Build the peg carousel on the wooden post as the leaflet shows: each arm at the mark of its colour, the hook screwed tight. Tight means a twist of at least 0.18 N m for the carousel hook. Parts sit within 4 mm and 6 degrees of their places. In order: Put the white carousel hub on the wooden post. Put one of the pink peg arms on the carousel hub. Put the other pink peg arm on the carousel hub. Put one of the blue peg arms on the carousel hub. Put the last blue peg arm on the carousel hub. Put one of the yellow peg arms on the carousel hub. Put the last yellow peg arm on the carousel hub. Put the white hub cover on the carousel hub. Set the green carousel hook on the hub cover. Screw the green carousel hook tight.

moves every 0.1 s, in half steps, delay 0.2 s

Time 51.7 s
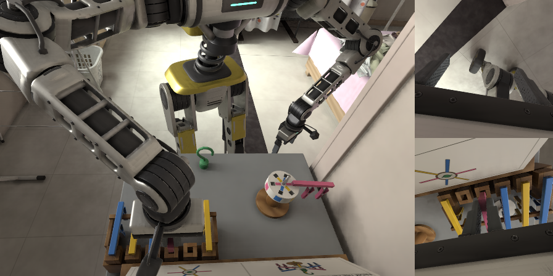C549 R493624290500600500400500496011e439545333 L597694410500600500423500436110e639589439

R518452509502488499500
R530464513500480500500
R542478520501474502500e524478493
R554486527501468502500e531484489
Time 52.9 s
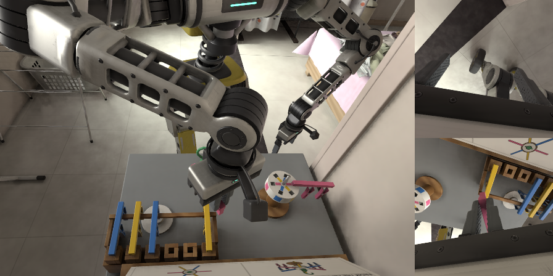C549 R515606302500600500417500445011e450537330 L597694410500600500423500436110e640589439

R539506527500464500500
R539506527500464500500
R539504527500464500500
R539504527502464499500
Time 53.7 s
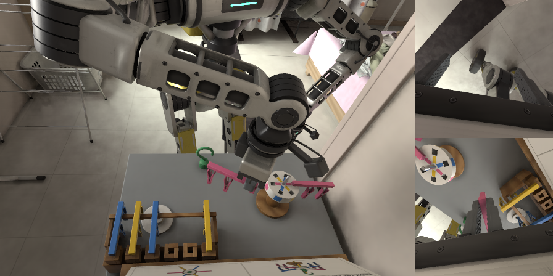C549 R533608314500600501457501410011e463538327 L597694410500600500423500436110e640589439

R539510527499464498500
R538512525499466498500
R533520521500470500500
R531528518500476500500
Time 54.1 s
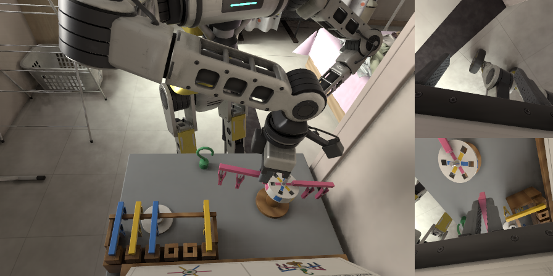C549 R541610320500600500483500401011e471538326 L597694410500600500423500436110e640589439

R525534512500482500500
R520536508500488500500
R511528505
R504518502500498500500
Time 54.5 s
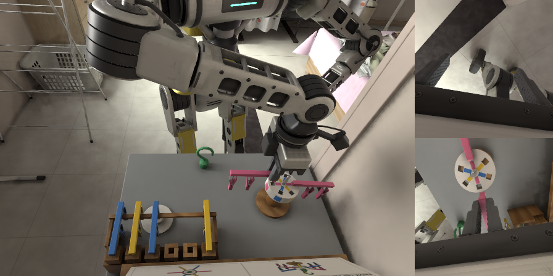C549 R548615324500600500502500400011e478541325 L597694410500600500423500436110e640589439

R501508502
hold
R500500500
hold
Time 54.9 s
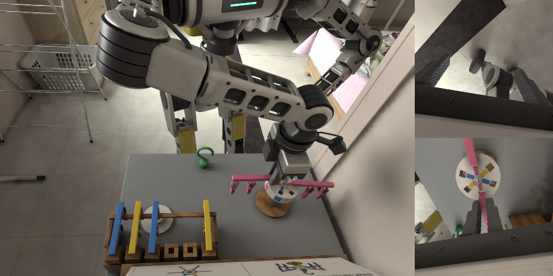C549 R549620325500600500505500400011e480544325 L597694410500600500423500436110e640589439

hold
R500502500
R498502501
R499502503
R499502503
R499502503
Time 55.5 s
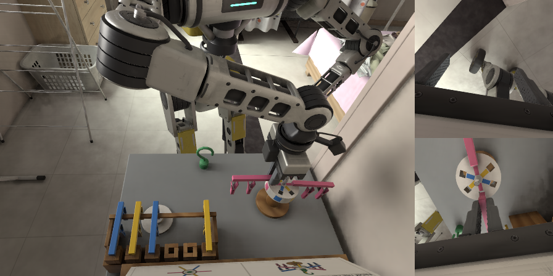C549 R549620325500600500505500400011e480544325 L597694410500600500423500436110e640589439

hold
R498500501
hold
hold
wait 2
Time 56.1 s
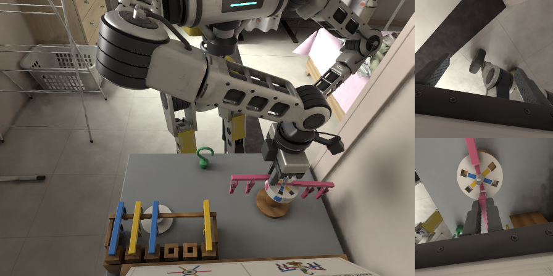C549 R549621325500600500505500400011e480544325 L597694410500600500423500436110e640589439

R500502500
R500504500
R499506498
R499508498
R499508498
R500508500
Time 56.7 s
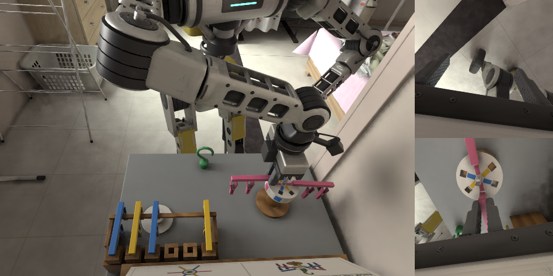C549 R549622325500600500505500400011e480544325 L597694410500600500423500436110e640589439

R500506500
R500504500
R500502500
hold
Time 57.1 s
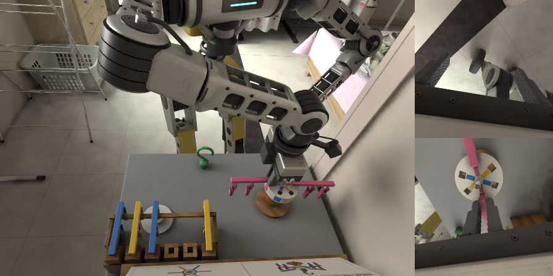C549 R549623325500600500505500400011e480545325 L597694410500600500423500436110e640589439

hold
R500502500
hold
R498504501
R498508501
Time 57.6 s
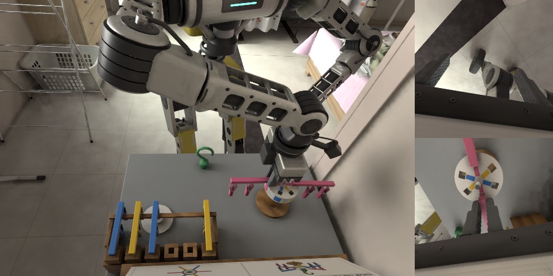C549 R549623325500600500505500400011e480546325 L597694410500600500423500436110e640589439

R497510499
R499510498
R499510498
R500512500
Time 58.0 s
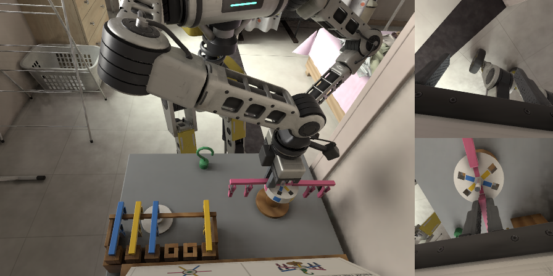C549 R548625325500600500505500400011e480546325 L597694410500600500423500436110e640589439

R500510500
R500508500
R500506500
hold
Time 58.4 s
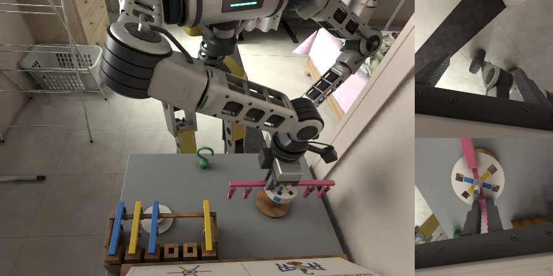C549 R548627325500600500505500400011e480548325 L597694410500600500423500436110e640589439

R500508500
hold
hold
R500506500
R500504500
R500502500
R500500500500500500514
R500500500500500500513
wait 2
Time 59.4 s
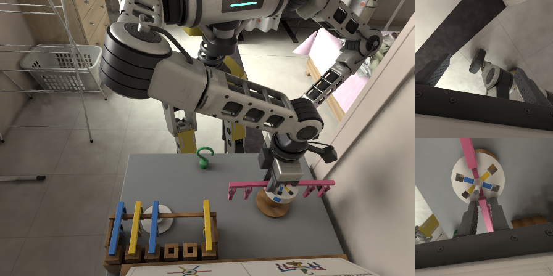C549 R548627325500600500505500400024e480548325 L597694410500600500423500436110e640589439

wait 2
R501492502
R500480500
R496464498500502500500
R492454496500506500500
R485458491500512500500
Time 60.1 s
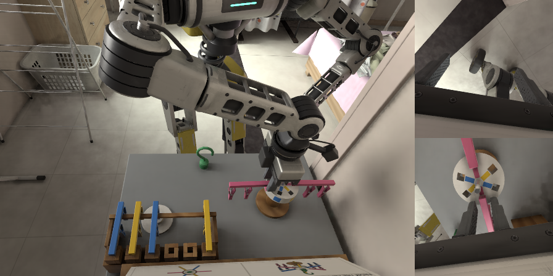C549 R548625325500600500505500400024e480547325 L597694410500600500423500436110e640589439

R473468484500518500500e475476502
R461484480500528500500
R453496476500534500500
R449502474501536502500
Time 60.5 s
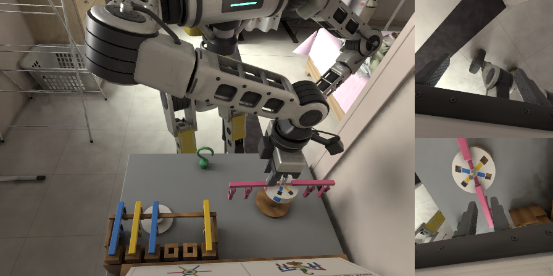C549 R546617324500600500499500400024e475542325 L597694410500600500423500436110e640589439

R451500473500536500500
R451500473500536500500
R449502474500536500500
R447504475500534500500
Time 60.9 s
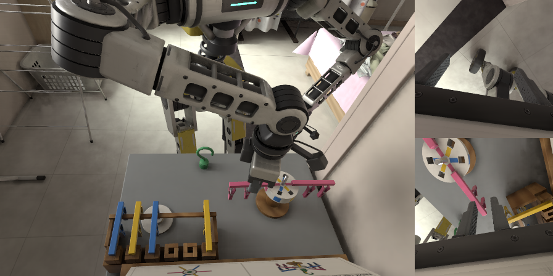C549 R535616318500600500471500404024e466541326 L597694410500600500423500436110e639589439

R449504474500534500500
R449502474501536502500
R449502474501536502500
R449504474500536500500e464496512
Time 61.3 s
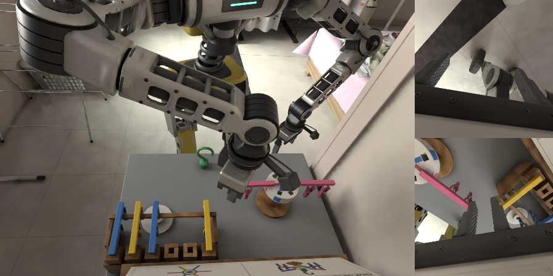C549 R524617312501600500447500415024e456542327 L597694410500600500423500436110e639589439

R446504473500536500500
R448502472500536500500
R448502472500536500500
R449502474498536501500
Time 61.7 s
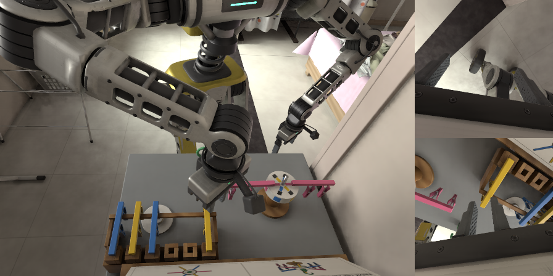C549 R514617307501600500428501430024e447541330 L597694410500600500423500436110e639588439

R450502475499536503500
R449500474500536500500
R448500472500536500500
R448504472500534500500
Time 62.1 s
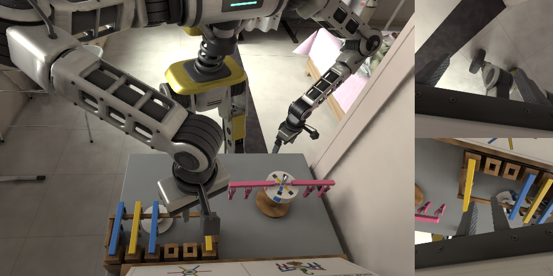C549 R501618301500600500411500455024e440543333 L597694410500600500423500436110e639588439

R449508474500534500500
R452520474500530500500
R459532474501526502500
R472546480501518502500
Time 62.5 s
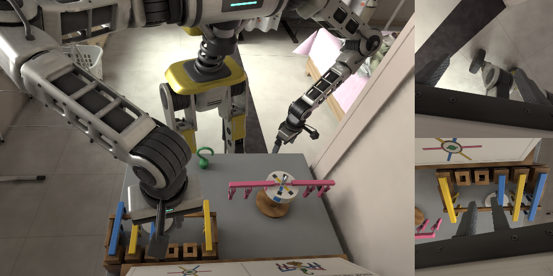C549 R490619295501600500402501480024e434545336 L597694410500600500423500436110e639588439

R484550487498512501500e507514493
R492540491e508506494
R498524497
R500512500500500500500
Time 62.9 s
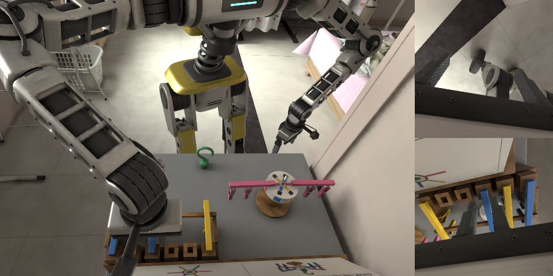C549 R483627290500600500400500495024e433548336 L597694410500600500423500436110e639588439

hold
hold
R500500500500500500476
hold
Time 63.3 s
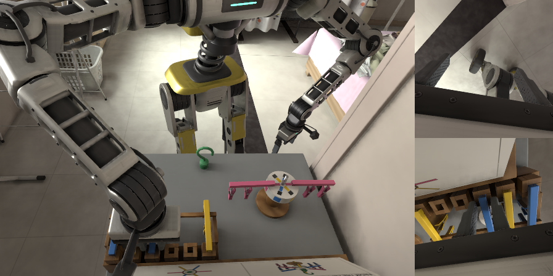C549 R483631290500600500400500496024e434548335 L597694410500600500423500436110e640589439

hold
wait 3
R500494500
R500484500
R499468498
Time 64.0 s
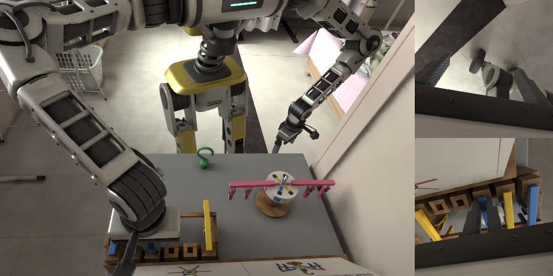C549 R483631290500600500400500496011e434548335 L597694410500600500423500436110e640589439

R499456498
R500444500
R500438500
R501438502
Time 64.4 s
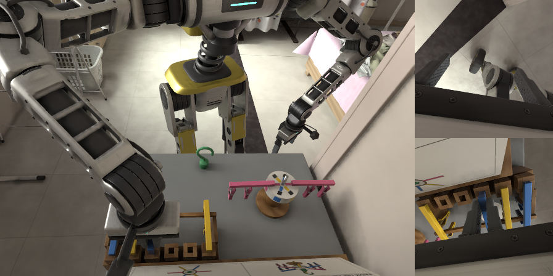C549 R483625290500600500400500496011e433547336 L597694410500600500423500436110e639589439

R508440504
R517448508500504500500
R528458513500506500500
R542470520500508500500
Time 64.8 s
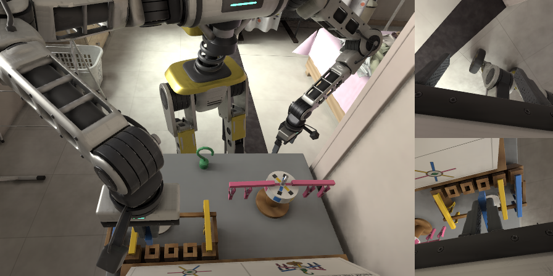C549 R483611290500600500400500496011e431543338 L597694410500600500423500436110e639589439

R551476526502508499500e524480489
R556484527502510499500e530478487
R556490527500510500500
R557496532500510500500
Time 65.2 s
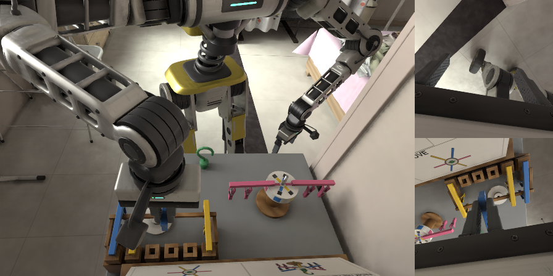C549 R492604294500600500400500501011e434539337 L597694410500600500423500436110e639588439

R558498534500510500500
R559502535500510500500
R561502534502512499500
R561502534502512499500
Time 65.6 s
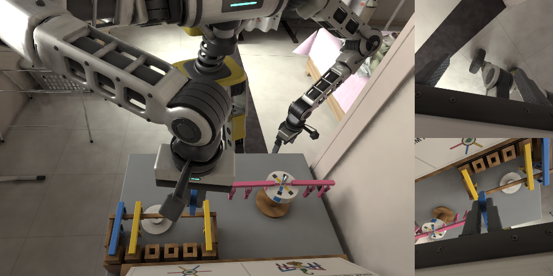C549 R504603301500600500400500509011e441536334 L597694410500600500423500436110e640589439

R558502534500510500500
R559502535500510500500
R559502535500510500500e549482491
R558502536500510500500e551484493
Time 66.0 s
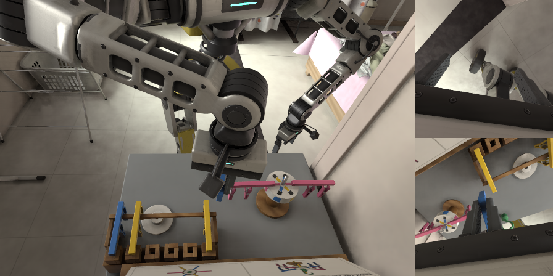C549 R517603308500600500401500517011e450535330 L597694410500600500423500436110e640589439

R558500536500510500500
R559500535502512499500
R560500532502512499500
R558502534500510500500
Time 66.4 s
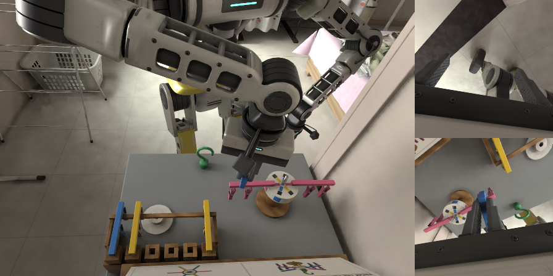C549 R530604316500600500403500525011e461532329 L597694410500600500423500436110e640589439

R558502534500510500500
R557502532499510498500
R558502529499510498500
R557504532500510500500
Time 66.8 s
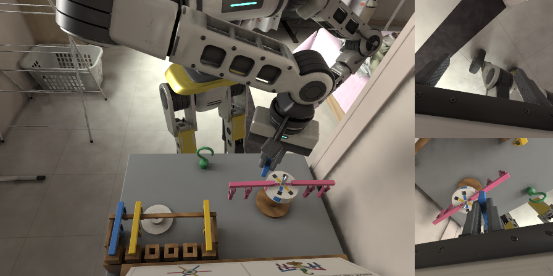C549 R542604323500600500406500533011e473531328 L597694410500600500423500436110e640589439

R555506533500510500500
R548514528500510500500
R540526524502508499500
R529542515502506499500
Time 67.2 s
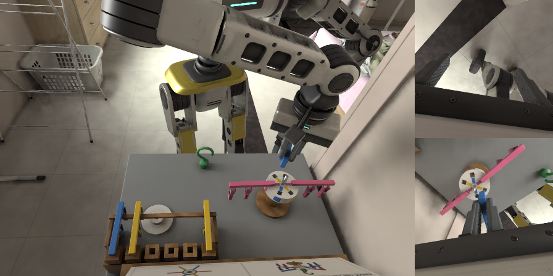C549 R553605329500600500408500539011e485531329 L597694410500600500423500436110e640589439

R518552509499504498500
R509552503
R504546502
R502532499500500500500
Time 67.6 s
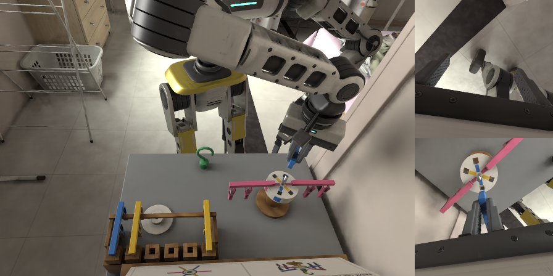C549 R561611333500600501410500544011e493535330 L597694410500600500423500436110e640589439

R500520500
R500510500
hold
hold
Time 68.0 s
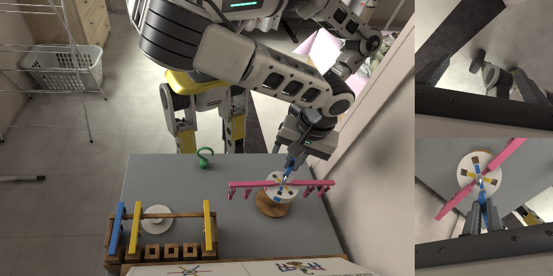C549 R562620334500600500411500545011e494539329 L597694410500600500423500436110e640589439

hold
R500500500
R500502500
hold
R501502502
R501502502500502500500
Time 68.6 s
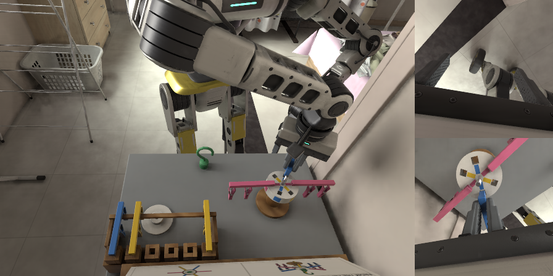C549 R562621334500600500410500545011e495540329 L597694410500600500423500436110e640589439

hold
R500502500
hold
hold
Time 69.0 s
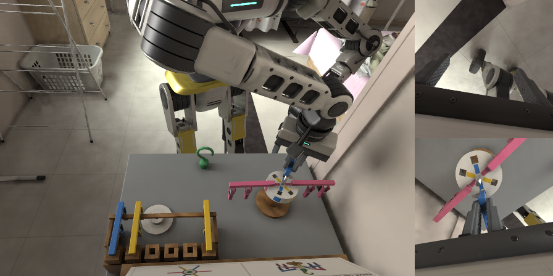C549 R562621334500600500411500545011e495540329 L597694410500600500423500436110e640589439

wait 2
R500502500
R500504500
R500506500
R500508500
R498508501
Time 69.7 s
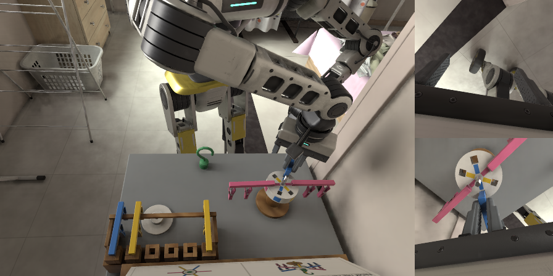C549 R562622334500600500411500545011e495540329 L597694410500600500423500436110e640589439

hold
R500502500e504494502
R500502500
hold
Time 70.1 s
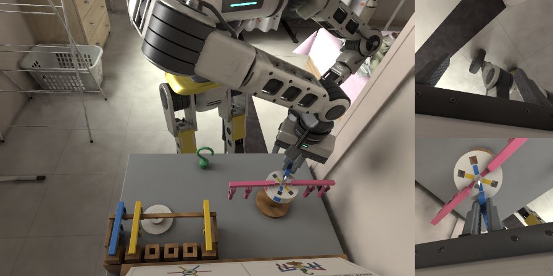C549 R562623334500600500411500545011e495541329 L597694410500600500423500436110e640589439

hold
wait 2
R500502500
R500506500
R500508500
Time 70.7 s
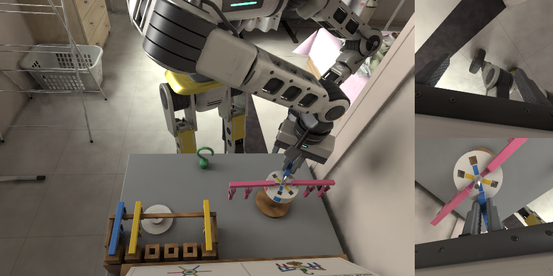C549 R562624334500600500411500545011e496540329 L597694410500600500423500436110e639589439

R500510500
R500512500
R501512502
R501510502
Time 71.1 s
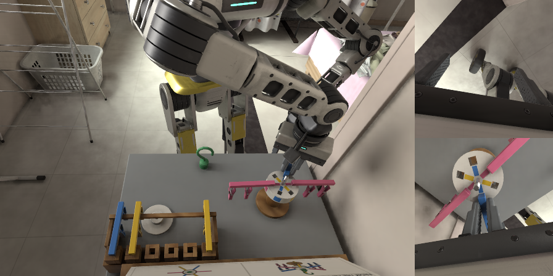C549 R562626334500600500411500545011e496541329 L597694410500600500423500436110e639589439

R500510500
R500508500
R500508500
R500510500
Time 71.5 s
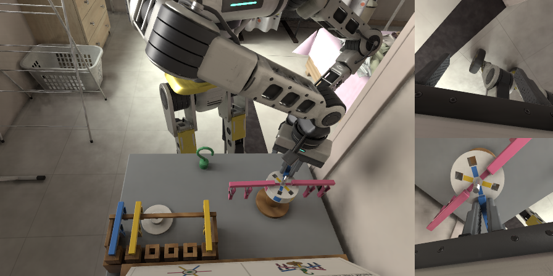C549 R562627334500600500411500546011e496542329 L597694410500600500423500436110e639589439

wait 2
R500508500
R500506500
R500504500
R500504500502498499514
R500504500502498499511
R500504500500500500500
hold
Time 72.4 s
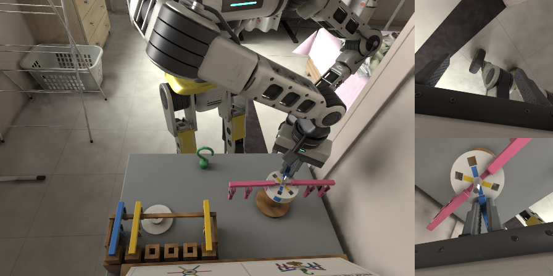C549 R562627334500600500411500545015e497542329 L597694410500600500423500436110e639589439

hold
hold
R499494498
R499482498
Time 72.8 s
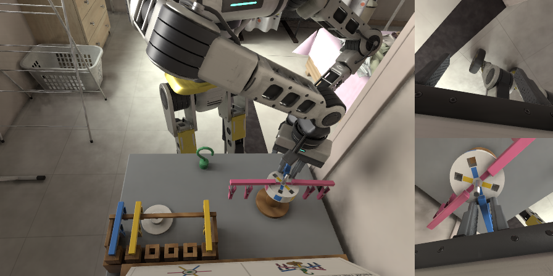C549 R562627334500600500411500545022e497542329 L597694410500600500423500436110e640589439

R498460501
R497444502
R491442497500498500500
R480450492
